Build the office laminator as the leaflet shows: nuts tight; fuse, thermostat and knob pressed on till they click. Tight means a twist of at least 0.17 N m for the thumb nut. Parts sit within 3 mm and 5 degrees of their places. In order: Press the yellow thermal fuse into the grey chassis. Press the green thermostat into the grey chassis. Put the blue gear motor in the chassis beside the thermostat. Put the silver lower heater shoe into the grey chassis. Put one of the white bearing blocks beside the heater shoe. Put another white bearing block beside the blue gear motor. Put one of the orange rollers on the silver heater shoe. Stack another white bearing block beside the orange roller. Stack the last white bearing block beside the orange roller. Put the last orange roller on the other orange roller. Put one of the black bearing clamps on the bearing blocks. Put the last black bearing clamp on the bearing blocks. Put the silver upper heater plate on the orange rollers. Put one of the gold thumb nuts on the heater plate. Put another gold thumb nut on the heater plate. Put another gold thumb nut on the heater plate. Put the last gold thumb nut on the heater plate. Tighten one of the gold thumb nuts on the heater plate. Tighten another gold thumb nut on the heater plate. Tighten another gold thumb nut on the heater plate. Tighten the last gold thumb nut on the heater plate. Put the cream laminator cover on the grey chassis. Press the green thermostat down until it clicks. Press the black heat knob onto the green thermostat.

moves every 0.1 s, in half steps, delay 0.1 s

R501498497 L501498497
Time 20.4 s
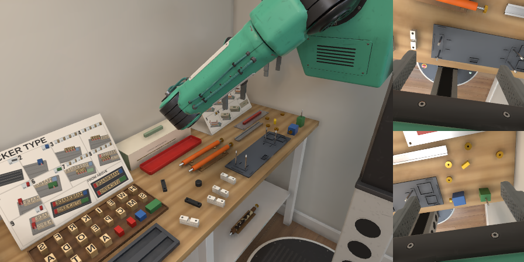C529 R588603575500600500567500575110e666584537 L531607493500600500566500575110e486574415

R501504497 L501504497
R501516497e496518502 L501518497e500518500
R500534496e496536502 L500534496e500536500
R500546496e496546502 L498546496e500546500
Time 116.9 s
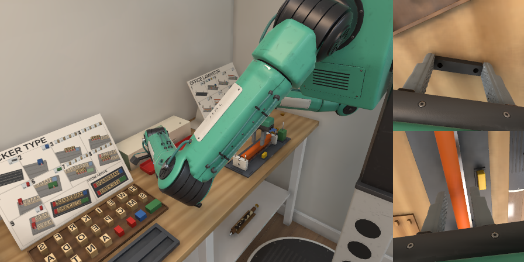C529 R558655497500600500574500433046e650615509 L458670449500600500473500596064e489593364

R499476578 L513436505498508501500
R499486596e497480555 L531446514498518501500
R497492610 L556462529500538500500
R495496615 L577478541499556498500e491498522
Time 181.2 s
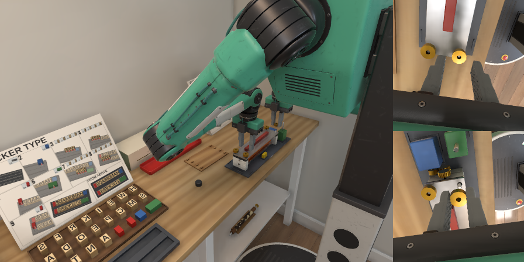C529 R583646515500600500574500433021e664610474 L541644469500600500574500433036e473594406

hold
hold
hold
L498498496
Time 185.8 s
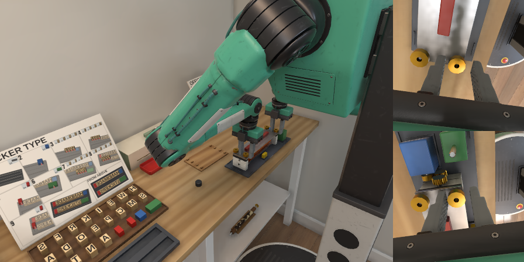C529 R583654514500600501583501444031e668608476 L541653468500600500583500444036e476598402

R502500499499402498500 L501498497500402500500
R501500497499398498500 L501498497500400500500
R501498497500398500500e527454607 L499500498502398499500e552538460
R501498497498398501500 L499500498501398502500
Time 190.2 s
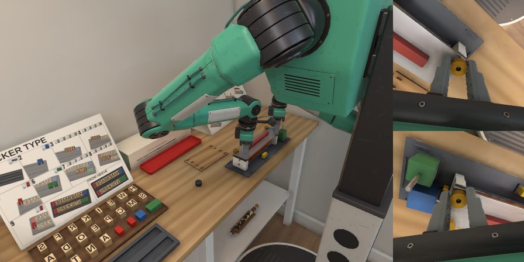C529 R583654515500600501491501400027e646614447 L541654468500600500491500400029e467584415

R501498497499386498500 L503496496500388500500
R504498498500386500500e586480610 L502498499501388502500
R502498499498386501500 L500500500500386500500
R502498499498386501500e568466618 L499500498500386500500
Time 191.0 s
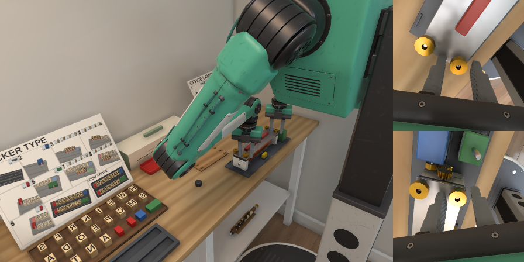C529 R583654514500600501599500490033e673601493 L541654468500600500600500491033e485606394

R501498497500388500500 L500500500501388502500
R499498498500388500500 L499498498501388502500
R499498498500388500500 L503498496500388500500
R501498497498396501500 L503498496500396500500e573530467
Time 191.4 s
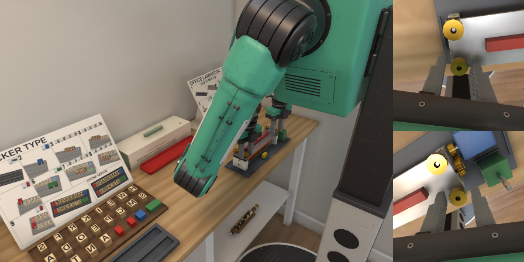C529 R583654514500600501574499567033e675591514 L541654468500600500574500568033e501614386

R501498497498432501500 L501498497501432502500
R500498500500480500486 L499498498501480502486
R499498498500540500500 L499498498503540501500
R499498498500588500500 L499500498502588499500
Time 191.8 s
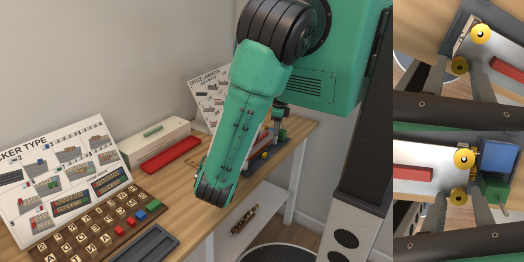C529 R583654515500600500546500589023e675588518 L541654468500600500545500589023e504616384

R499498498500610500500 L498500496500610500500e416466538
R499498498500614500500 L498500496501616502500
R499498498501612502500 L499498498501616502500
R500500500501612502500 L499498498500614500500
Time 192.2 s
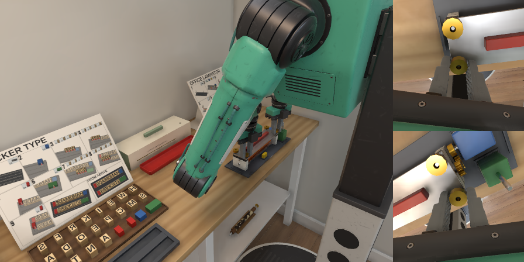C529 R583654514500600500595500530023e675599499 L541654468500600500595500531022e488608392

R502500499500614500500 L499498498500614500500
R502500499500612500500 L501500497500614500500e439448549
R504500498500612500500e455538391 L501500497501614502500
R504500498500612500500 L501498497501614502500
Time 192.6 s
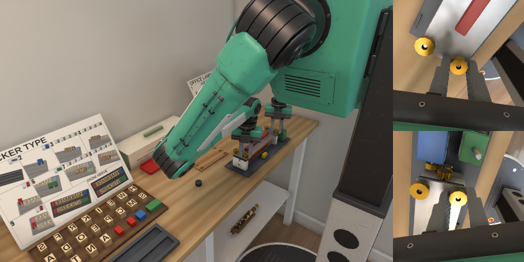C529 R583654514500600500586500450023e667608476 L541654468501600500587500451023e476598402

R504500498500612500500 L503498496500614500500
R503500496502612499500e423526395 L503498496500614500500
R503500496502612499500 L505498496500612500500
R502500495500604500500e412512409 L505498496500606500500
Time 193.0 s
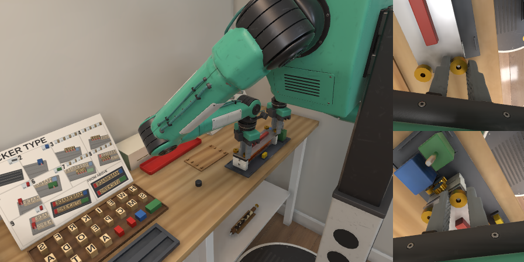C529 R583654515500600501520501402023e651613453 L541654468500600501521500402023e468587412

R502500495500568500500 L505498496500570500500
R500498496500520500511 L503498496498520501515
R498498496500460500500 L503496496498460501511
R498498496500412500500e575494582 L501496497500412500500
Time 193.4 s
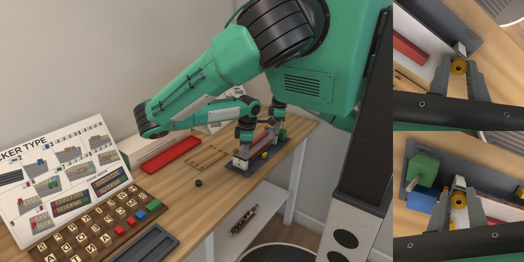C529 R583654514500600500484500401033e647614447 L541654468500600500485500401037e467584415

R499498498500390500500 L501498497500390500500
R500498500498384501500 L502500499500388500500
R499498498498384501500e576472617 L502500499500388500500
R499498498498386501500 L499500498500386500500
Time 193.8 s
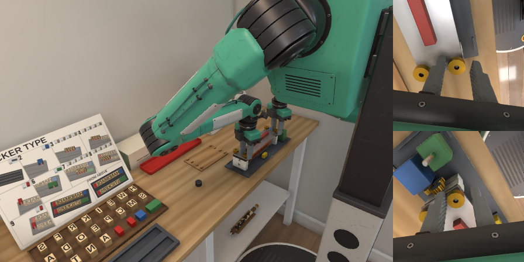C529 R583654514500600501559500419033e664610470 L541653468501600500560499420033e474596404

R499498498498386501500 L498498496501388502500
R499498498498386501500 L498498496501388502500e548544457
R501498497500386500500 L499500498500388500500
R499498498500386500500 L500500500500388500500
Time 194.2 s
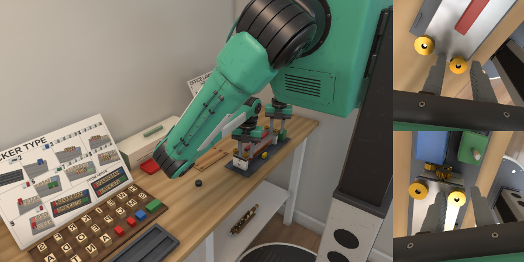C529 R583654514500600501600500500033e674601494 L541653468501600500600499501033e484605394

R499498498498386501500 L499500498501388502500
R501498497498386501500 L499498498501388502500
R501498497500388500500 L501498497500388500500e572534466
R501498497500396500500 L501498497500394500500
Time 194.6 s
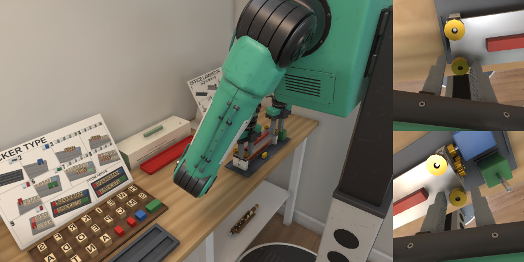C529 R583654514500600501574500567033e676590514 L541653468501600500574500567033e500614386

R499498498499432498500 L501500497501432502500
R499498498500472500500 L501500497501472502500
hold
R501498497500500500500 L501498497
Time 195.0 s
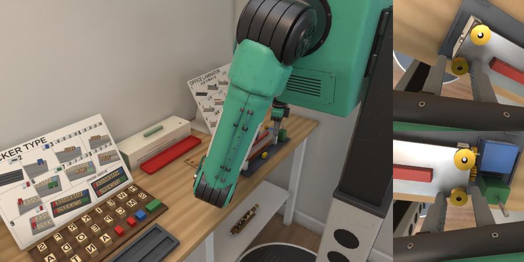C529 R583654514500600501541499591033e675587521 L541654468500600500540500592033e507617383

hold
hold
R499498498500546500486 L501498497502546499486
R499498498500592500500 L501498497502592499500e427472528
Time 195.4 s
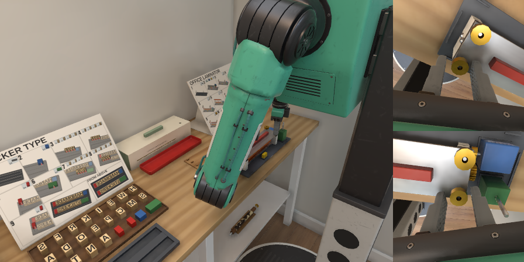C529 R583654515500600501544499590033e675588518 L541654468500600500543500590032e504616384

R500498496500612500500 L498498496500612500500
R501498497500614500500 L499498498500614500500
R501498497501612502500 L499500498500614500500
R501498497501612502500 L501500497501614502500
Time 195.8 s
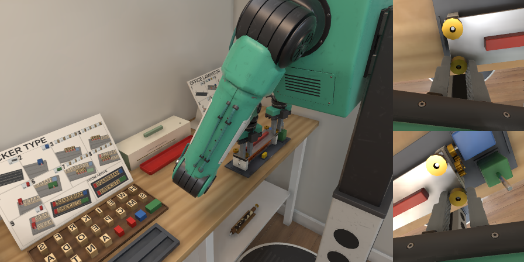C529 R583654514500600500595500530023e675598500 L541654468501600500595499531021e488608392

R503498496500612500500 L501498497501614502500e435452549
R503498496500614500500 L501498497500614500500
R504500498500612500500e455540391 L501498497498614501500
R504500498500612500500 L504498498501612502500
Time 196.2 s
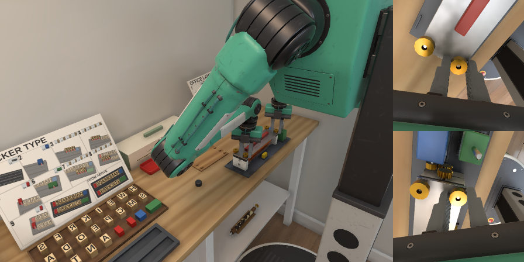C529 R583654514500600500586500449023e668608476 L541654468501600500587500450021e475598402

R504500498500612500500e433532392 L504498498501612502500
R503500496500612500500 L503498496500612500500
R503500496502612499500e413520397 L503498496500612500500
R502498495502606499500 L502496495500606500500
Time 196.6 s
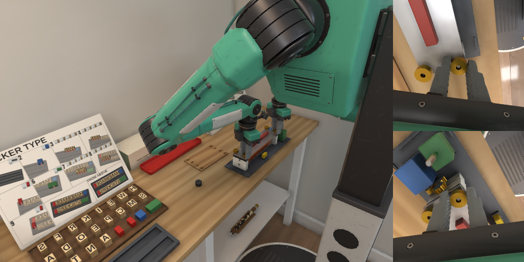C529 R583654515500600500510500401022e652613453 L541654468500600500511500401021e468586413

R502498495500568500500 L502496495500570500500
R500498496500520500512 L502496495500520500512
R501498497500458500500e538500542 L502496495500460500500
R501496497500412500500 L502496495500412500500
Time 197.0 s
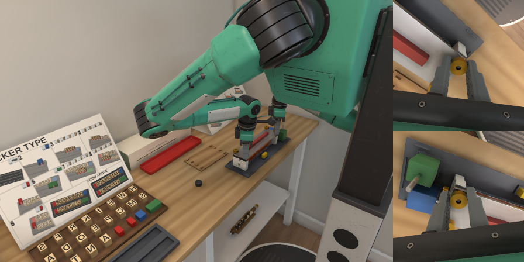C529 R583654514500600500484500401034e648614448 L541654468500600501485501401021e466584415

R501498497500390500500e588486606 L502498495497390499500
R498498496500386500500 L502500495497384499500
R499498498500384500500 L502500495500384500500
R498498496500384500500e561466619 L501500497500384500500e542550453
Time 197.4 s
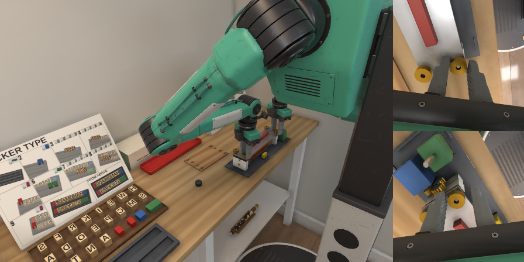C529 R583654514500600501559501419034e665610470 L541654468500600500559500419033e473595404

R499498498498386501500 L500498500500384500500
R500498500498388501500 L498500501500386500500
R500498500500386500500 L499500498500388500500
R499498498500386500500 L500500496500388500500
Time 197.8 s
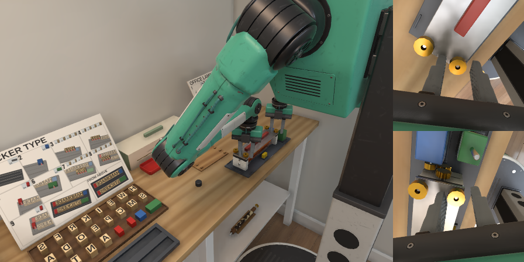C529 R583654514500600501600500500034e674601494 L541654468501600500600499501033e484606395

R499498498497388499500 L500500496501388502500e565540460
R499498498497388499500 L501500497501388502500
R499498498500388500500 L501498497500388500500
R499498498500394500500 L501500497500394500500e573530467
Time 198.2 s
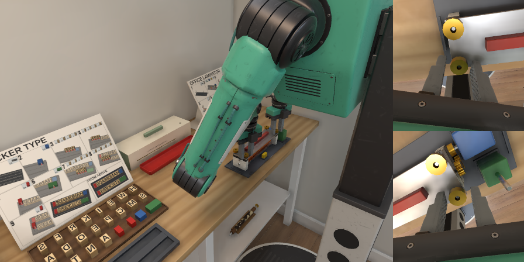C529 R583654514501600500574499567034e675590515 L541654468501600500574500567033e500614386

R499498498500432500500 L501500497501432502500
R499498498498480501486 L501500497501480502486
R501498497498540501500 L498498496501540502500
R499498498500588500500 L498498496500588500500
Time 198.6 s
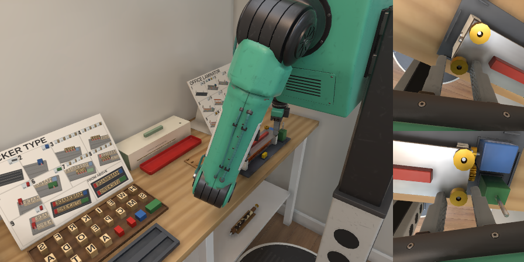C529 R583654515500600500546500589023e675588519 L542654468500600500545500589021e503615385

R499498498502610499500 L498498496500610500500
R499498498501614502500 L499498498500614500500e419460543
R501498497501614502500 L499498498500616500500
R502498499500612500500 L499498498500616500500
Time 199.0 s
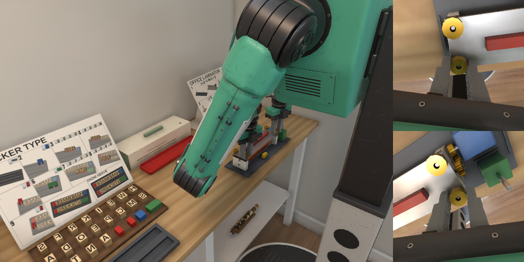C529 R583654514500600500598500519023e675598500 L541654468500600500598500521021e487608393

R502498499500612500500 L501496497500614500500
R502498499500612500500e464544393 L502496499502614499500
R503498496502612499500 L502496499502614499500
R503498496502612499500 L502494499500614500500
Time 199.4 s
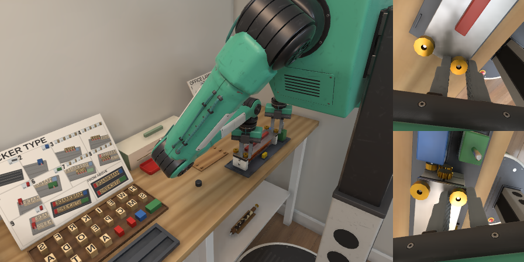C529 R583654515500600500580500441022e668608477 L541654468501600500581500441021e475598402

R502498495501612502500e434532390 L504494498501614502500e456442556
R502498495501612502500 L504494498501612502500
R502498495500612500500e414520399 L503496496500612500500
R499498494500604500500 L503496496500606500500
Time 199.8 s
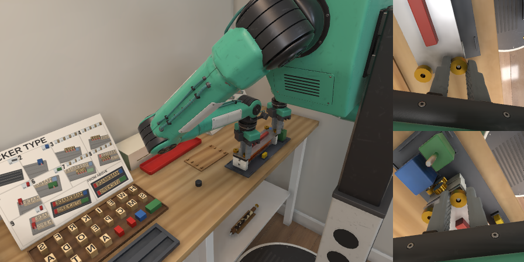C529 R583654515500600501510501400022e653613454 L541654468500600500511500401021e467586413

R499498494500568500500 L502496495500568500500
R497498495500528500500 L502496495500528500500
hold
hold
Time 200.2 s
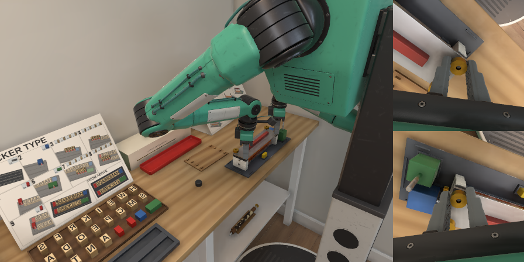C529 R583654515501600501478501402021e644614445 L541654468500600500479500402021e465581417

R501498497500500500500 L501498497500500500500
hold
hold
hold
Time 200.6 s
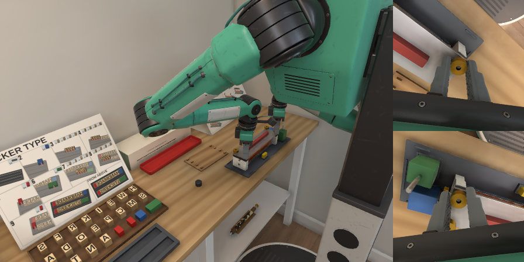C529 R583654515501600501477501403021e644614445 L541654468500600500478500402021e466581417

R498498496501448502512 L500498496500450500512
R496500497500402500500e581492586 L501498493500404500500
R499498498500384500500 L502500495499386498500
R500498500498384501500e582480616 L502500499500388500500
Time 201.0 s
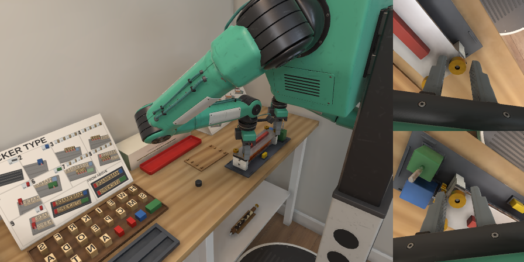C529 R583654514501600501521501402033e657612459 L541654467500600500522500403033e469589410

R497498499498384501500 L500500500500388500500
R496500497498384501500 L499500498500388500500
R498498496498384501500e553458621 L498500496500386500500
R498498496500384500500 L498500496500386500500
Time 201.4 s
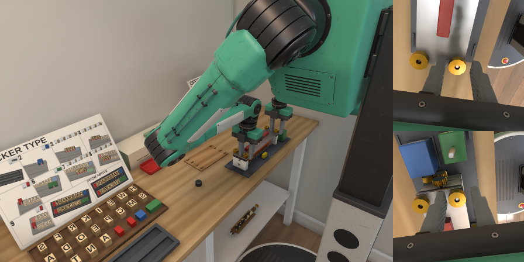C529 R583654514500600501591500459033e670606483 L541654468501600500592499460033e478601399

R499498498500384500500 L501500497501388502500e554544459
R499500498498386501500 L502500499501388502500
R501498497498386501500 L500498500500388500500
R503498496500386500500 L499498498500388500500
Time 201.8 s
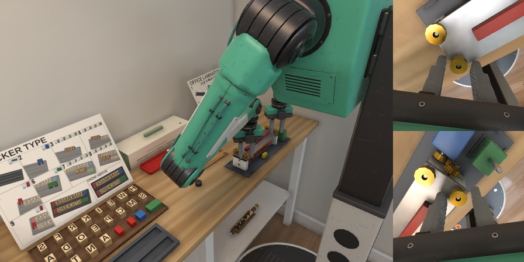C529 R583654514500600501595500531033e675595506 L541654468500600500595500532033e491610390

R501496497499386498500 L501498497500388500500e572534466
R501496497499394498500 L501498497501396502500
R501498497500432500500 L499500498501432502500
R498498496498480501486 L501500497500480500486
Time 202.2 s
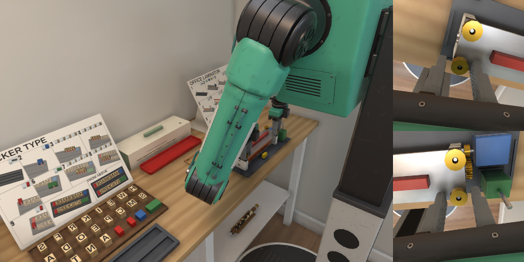C529 R583654514500600501546499589033e675587521 L541654468500600500546500589033e505616384

R498498496498540501500 L501498497500540500500
R499500498500588500500 L499498498503588501500
R498500496500610500500 L499498498503610501500e418464537
R499500498501614502500 L499498498500614500500
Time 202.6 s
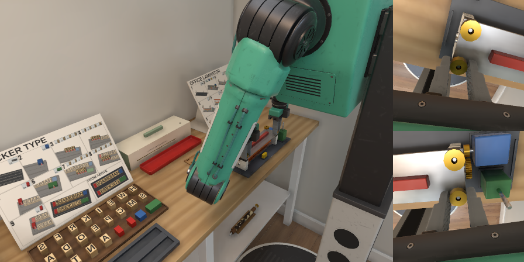C529 R583654514500600500575500566023e675592511 L541654468500600501574499567023e495612388

R499500498501614502500 L499498498500614500500
R499498498500616500500 L499498498500616500500
R499498498500614500500 L499498498501614502500e436450551
R501498497501614502500 L501498497501614502500
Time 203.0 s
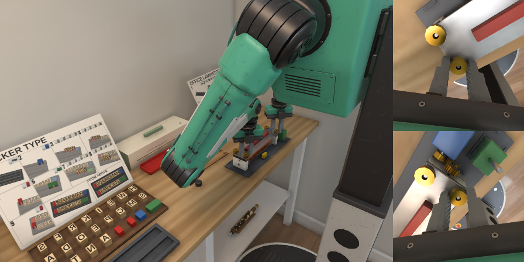C529 R583654514500600500599500489023e672603490 L541654468500600500599500490023e481603397

R501498497501614502500 L502496499500616500500
R501498497500614500500e444538387 L502496499500616500500
R501498497500614500500 L502496499500614500500
R502498499500614500500 L503496496500612500500
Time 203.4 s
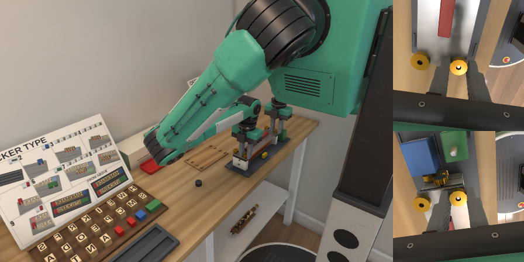C529 R583654515500600500559500420022e661611466 L541654468500600500559500419023e471592408

R501498497500616500500e414522395 L503496496500612500500
R503498496500608500500 L503496496500606500500
R503498496500570500500 L503496496500568500500
R503498496500522500511 L503496496500520500514
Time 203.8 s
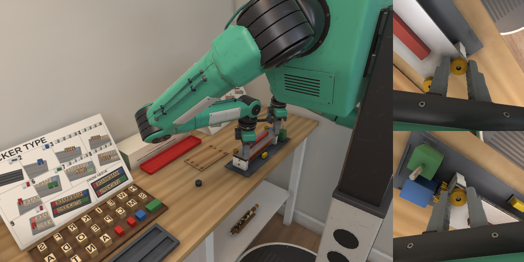C529 R583654515500600500485500401022e645614447 L541654468500600500485500401023e466582417

R503498496500460500500e537496536 L503496496500460500511
R503498496500412500500 L503496496500412500500
R502498499500390500500e587486603 L501498497500390500500
R500498500500388500500 L499500498500388500500
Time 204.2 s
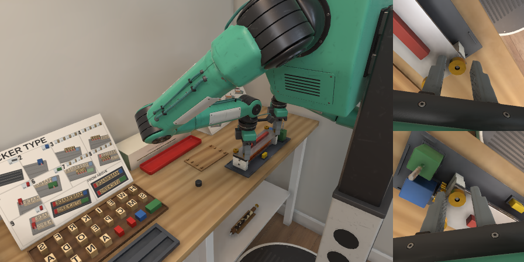C529 R583654514500600500522500402033e657612460 L541654468500600500523500403034e469589410

R500498500500388500500e573472616 L499500498500388500500
R499498498498386501500 L499500498500388500500
R501498497498386501500 L499500498501388502500e543546455
R501498497498386501500 L499498498501388502500
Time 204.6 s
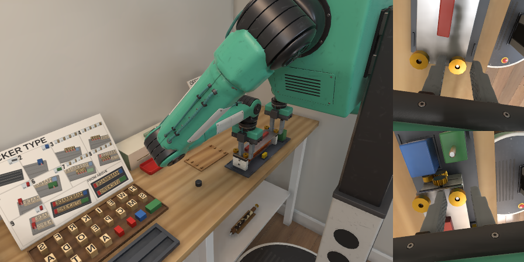C529 R583654514500600501587500451033e671605484 L541654468501600500587499451034e478600400

R502498499500388500500 L501498497500388500500
R502498499500388500500 L503498496500386500500
R501498497500386500500 L501498497500388500500e563542461
R501498497498388501500 L501500497501388502500
